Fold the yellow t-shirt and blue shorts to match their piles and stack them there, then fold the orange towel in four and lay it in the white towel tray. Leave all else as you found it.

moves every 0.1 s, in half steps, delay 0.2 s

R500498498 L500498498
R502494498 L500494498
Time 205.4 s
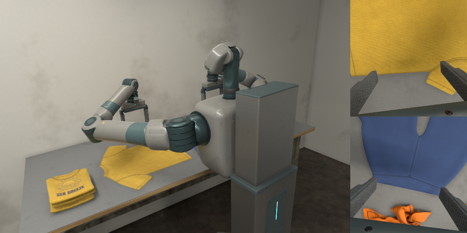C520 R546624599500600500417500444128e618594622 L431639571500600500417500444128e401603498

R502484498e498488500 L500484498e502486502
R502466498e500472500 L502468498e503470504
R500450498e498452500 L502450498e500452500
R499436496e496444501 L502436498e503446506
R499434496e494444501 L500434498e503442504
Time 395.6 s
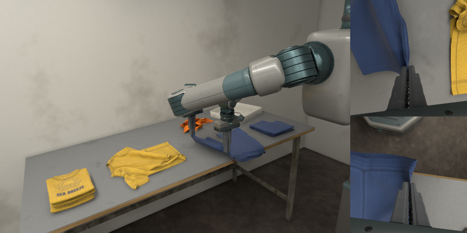C520 R554656527498600499413497451003e624558568 L513649573498600504413500451003e501573486

R534464515497500505500 L550444525503500506500
R537466517497500505500 L554448527503500508500
R539468519497500506500 L561452530
R541470521497500506500 L563456532501500506500
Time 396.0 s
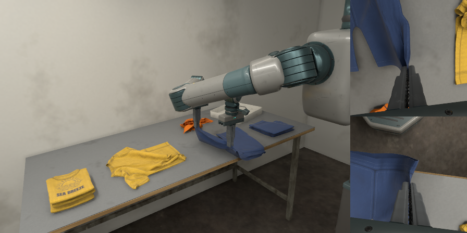C520 R559650530494600497413494451003e630554575 L520640577494600506413498451003e503570491

R543474522497500505500 L567460535501500506500
R545476522497500505500e549482534 L570464537501500508500
R545480522495500505500e555484535 L572470537503500508500
R548484524495500507500 L572476539
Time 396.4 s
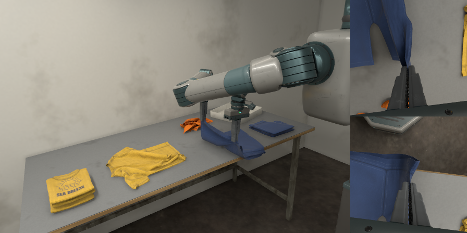C520 R566646534491599495413490451003e638551581 L531633583491599506413495451003e508568499

R550488523 L572480541503500506500
R552492523497500506500 L574486540503500506500
R550496525 L574492540503500508500e556492557
R550498525497500506500 L574496538503500508500
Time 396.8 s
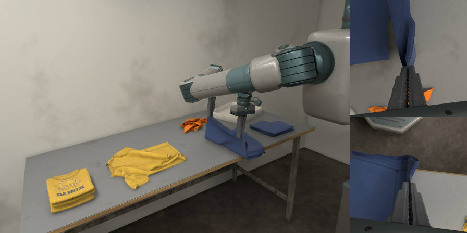C520 R573644538488599493414486451003e648549587 L543630590487599508413493451003e516567508

R550500523497500505500 L574500538
R550504523497500506500 L574506538503502506500
R548508524497500506500 L572512539503502506500
R546512524497500506500 L570518537503500508500
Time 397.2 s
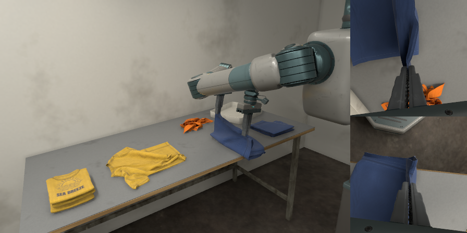C520 R581644542484598491414482452003e659549591 L555630597484598509413490451003e525566516

R545516522497500505500 L567524535503500508500
R543518518497500505500 L565528533503500508500
R541520517497500506500 L563532530503502506500
R539522517497500506500 L558538528505502505500e565512531
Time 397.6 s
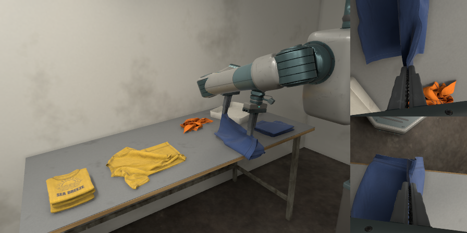C520 R589647546481598490415478452003e670551594 L566634604480597510414487451003e537568524

R535526517497500506500 L554542527505502505500
R532530514497500505500 L550546525505500507500
R530532512497500505500 L545550522
R526534513497500506500 L541554521503500506500
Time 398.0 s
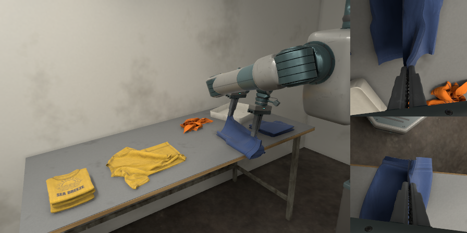C520 R595651550478597488416474452003e679555595 L575642609476597511414485451003e547570528

R524534511497500506500e540522500 L535556517503502506500
R521534507497500506500e534520499 L532556514503502506500
R513524504 L519540509
hold
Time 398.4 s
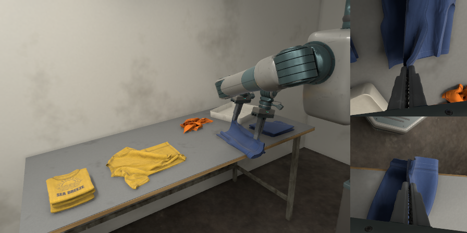C520 R599657552474596486417470453003e686559596 L582651612473596512414482452003e558575531

L502504500502500502500
R499500496
hold
hold
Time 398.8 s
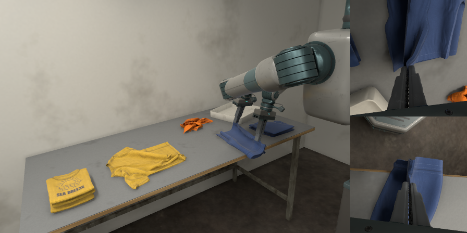C520 R600659553473595485417470453003e687559595 L583654613472595512415481452003e560576531

R504510499498500502500 L504516501502500502500
R506520503 L507534505503502504500
R509528505497500505500 L509546507
R509528505 L511544507503502504500
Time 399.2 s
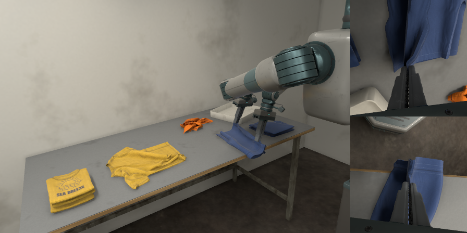C520 R600661553473595485417469453003e688561595 L584657613472595513415481452003e562577531

R508526503497500505500 L509540505503500504500
R508522501 L508534503503500504500
R506514499 L504520501
hold
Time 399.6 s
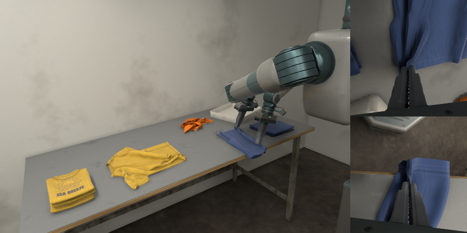C520 R602665554471594483418466454003e691564595 L586664615470594513415479452003e568580531

hold
L500500498
hold
hold
hold
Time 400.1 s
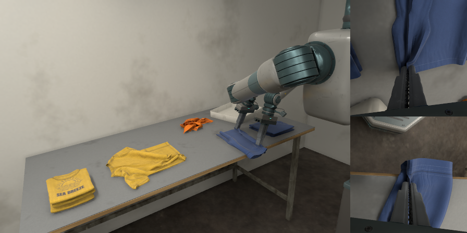C520 R602666554470594483418466454003e692564595 L586665615469594514415479452003e570581531

R499500496500500500514 L500498498502500500511
R500498498500500502511 L500498500500500500500
R502496500502500500505 L502498500500500500511
R506494503504500497500 L508496501502500498500
R513494506505500493500 L512494502503500495500
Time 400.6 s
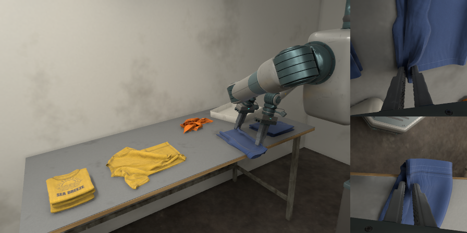C520 R602666554470594483418466454014e693565594 L586666615469594514415479452022e570581531

R517496508505500491500 L517496506503500495500
R521498509505500489500 L521498509503500494500
R526498511507500489500 L524498511503500494500
R528498512507500489504 L524496511503500494504
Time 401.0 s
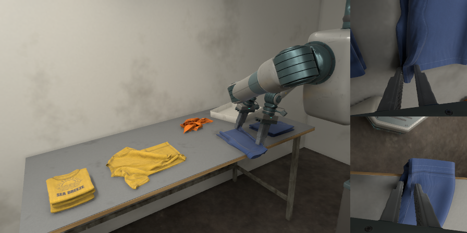C520 R605666556473595485417470453022e692563595 L588665617471594515414482452022e572581532

R526494513507500489500 L526492511505500493500
R524488511507500489504 L523488509505500493504
R519476509507500489500 L517476508
R515462506507500489505 L513460506503500494505e493478507
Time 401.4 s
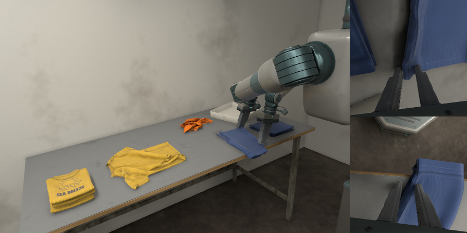C520 R609665558479597489415476452030e692560595 L592665619475595517414486451030e574581532

R508442503508500485500 L506440503505500491500e466472505
R500426498508498483505 L499424496507500489505
R491414491508498483500e446428505 L491412491507500489500
R484416488508500487500e448430503 L484414486505500491500
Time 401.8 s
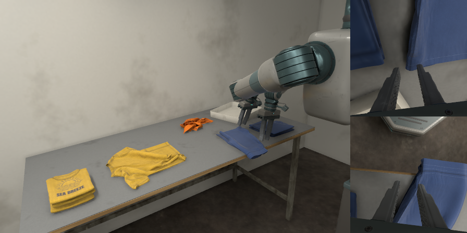C520 R612659560486599493414484452040e689553597 L595658621478596519413490451040e569577533

R486438488505500491500e464454501 L486436490
Re478476499
hold
hold
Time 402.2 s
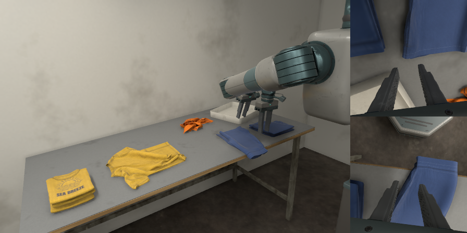C520 R609646558493600497413492451040e682544597 L593646619483596522413496451040e560573532

R500498498
hold
hold
hold
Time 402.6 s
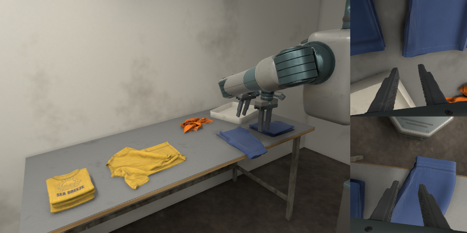C520 R610646558494600496413493451040e682544597 L593645619483596522413496451040e560573532

R495498497 L497498494
L495498495
R495498495
hold
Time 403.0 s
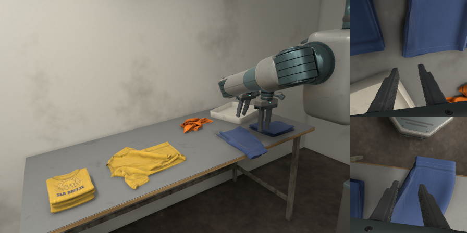C520 R609646558494600496413493451040e681544597 L593645619483596522413496451040e559573532

hold
hold
L492492485500506502503
R500498498 L484486474501512504505
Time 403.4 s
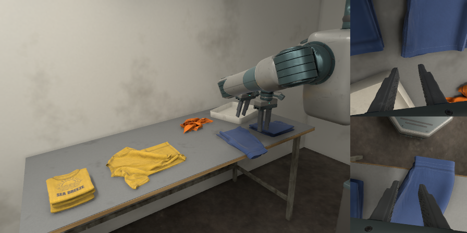C520 R609646558494600496413493451040e681544597 L592645619483596522413496451040e559573532

L475480463501516506500
L472478457503518506500
L469478452501520506500
L465478448501522508505
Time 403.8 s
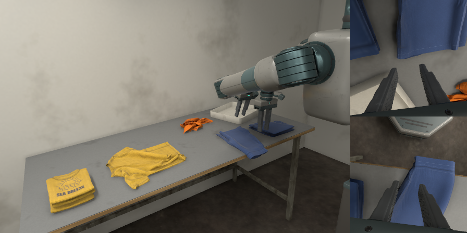C520 R609646558494600496413493451040e681544597 L589643614482595524410494458045e551573529

L462476445501524508500e429488469
L460476441501526508500e425484466
L457476437501528510500
L456476433501530510505
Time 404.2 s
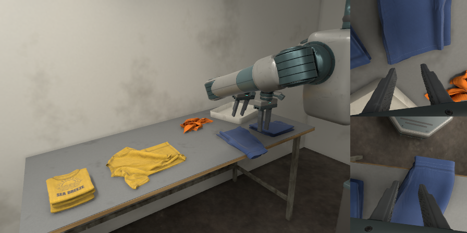C520 R609646558493600496413493451040e681544597 L583639606481594528405490470050e539572523

L454476432501532510500
L454476428501532510500
L451478424502534512500
L451480422502534512504
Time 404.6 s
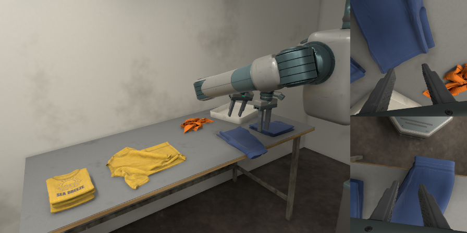C520 R609646558494600496413493451040e681544597 L575635595481592533402484488055e525570515

L449482420502534512500e423474436
L447484421502534512503
L447484421502536512500
L446488419502536512500
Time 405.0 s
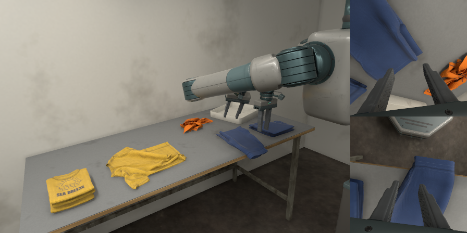C520 R609646558494600496413493451040e681544597 L567632582482590539403477507062e512566504

L447490421502538514500
L447494421502538514504
L447494421502536514500
L447496421502536512503
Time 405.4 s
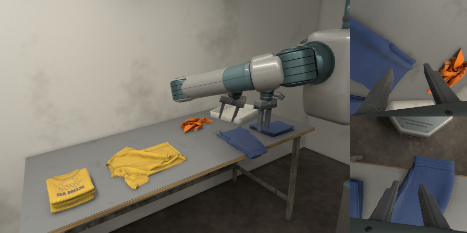C520 R609646558494600496413493451040e681544597 L558631569484588544409470528066e500563490

L449498422502536512500e446474400
L449502422502534512500e449474396
L451504424502534512500
L453508426502534512500
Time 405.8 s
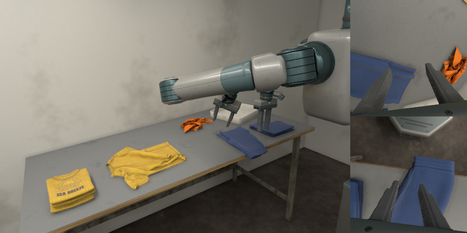C520 R609646558494600496413493451040e681544597 L549631556487587548419463545069e491559473

L456508429504532512500
L458510431503532510504
L459508435503530510500
L461510437501528510497
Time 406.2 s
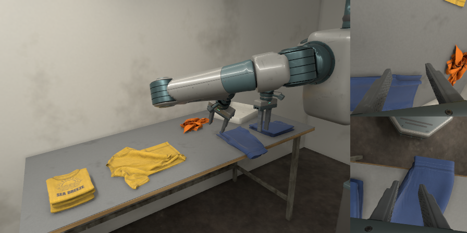C520 R609646558494600496413493451040e681544597 L541632544491585552432457559073e485556454

L464510440501526510500
L466512444501524508500
L469510448501522508500
L471510451501522508500
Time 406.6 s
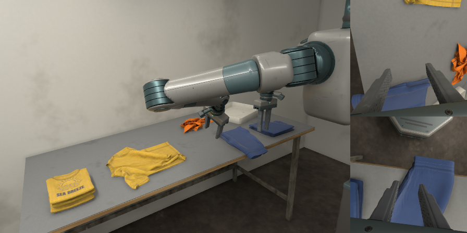C520 R608646558494600496413493451040e681544597 L534634534495584554445453569070e483553438

L474510457501520506500
L477510465503518506500
L487506476
L494502487
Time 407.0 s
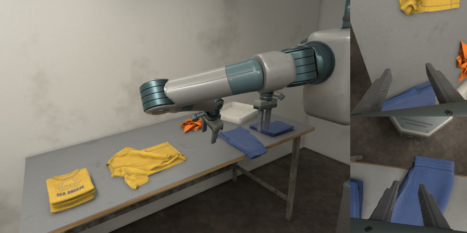C520 R608646558494600496413493451040e681544597 L529636526498584555455450574070e483551425

hold
hold
hold
hold
hold
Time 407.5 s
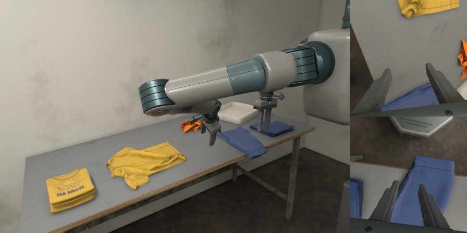C520 R609646558494600496413493451040e681544597 L528637525499583555457450575070e483551423

L506498501
hold
hold
hold
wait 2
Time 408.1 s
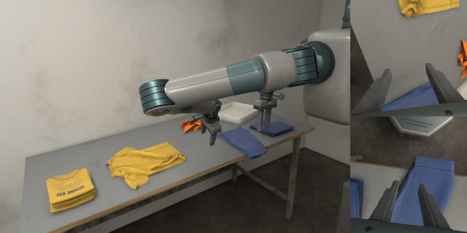C520 R608646558494600496413493451040e681544597 L528637525499583555457450575070e483551423

R501500494
R500502488496504501500
R499506476490506503500
R499510464486510504500e502512500
R497514450481514507500e504516499 Le499494508
R493514436477518507500e504520499
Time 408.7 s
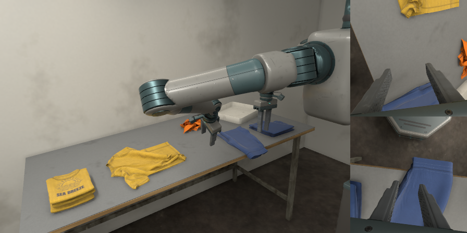C520 R608646555493600494412491453040e681545597 L528637525499583555457450575070e483551423

R492514424471522508500e506522499
R490514415465524509500e506528497
R487512405461528507500e506532497
R486506397457532508500e510536497
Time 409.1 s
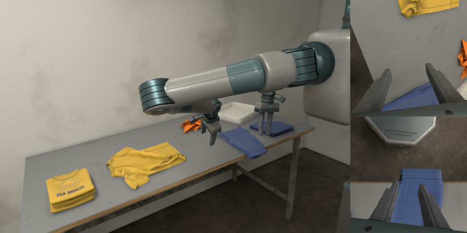C520 R607649545488597481408481465040e682548597 L528637525499583555457450575070e483550424

R483500391450538507500e512538496
R480494388446542505500e514540496
R476486386442546504500e515546494
R472478387438550503500e515550492
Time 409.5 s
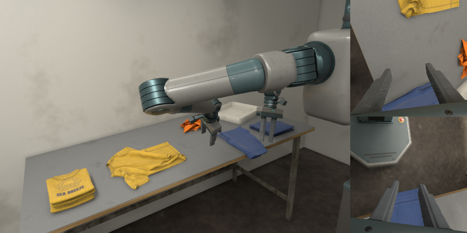C520 R604650527478589460405472489040e683554596 L528637525499583555457450575070e483550424

R469468391435554499500e517552492
R466460400431558497500e519554489
R463452410426560494500e520556487
R461448425424562492500e522556487
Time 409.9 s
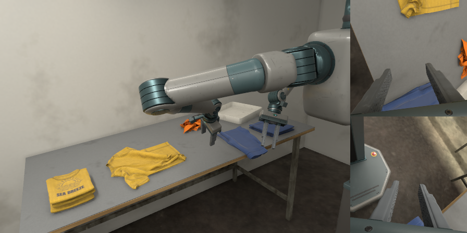C520 R599647509463571440407475527040e685563595 L528637525499583555457450575070e483550424

R459446439422564489500e522558485
R459446455419566487500e524562483
R460448473419568485500
R464452491417568483500e533570475
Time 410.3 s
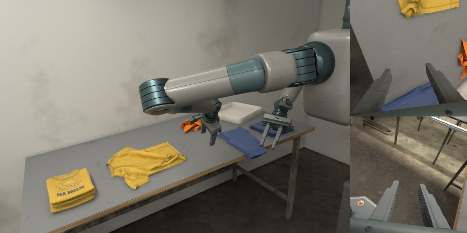C520 R592639497443545431423501564040e687570593 L528637525499583555457450575070e483550424

R467460511417570483500e533566475
R471468526419568483500e529562474
R479478537421566485500e519556475
R484486549425564486500e511548478
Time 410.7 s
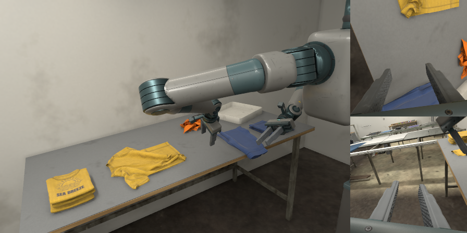C520 R585631496421522443455543579040e692580589 L528637525499583555457450575070e483550424

R494496557429564486500e507542479
R503506564432562487500e505540479
R514516569436562487500e503538479
R524526569440562488500e501538480
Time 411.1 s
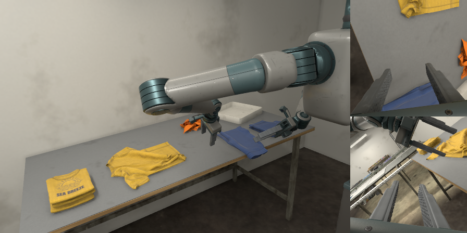C520 R582629504405511469489577562040e693588586 L528637525499583555457450575070e483550424

R534532570444560490500e501534480
R544538569448558491500e501534480
R552542568452558490500e503532481
R557544563456556492500e502530482
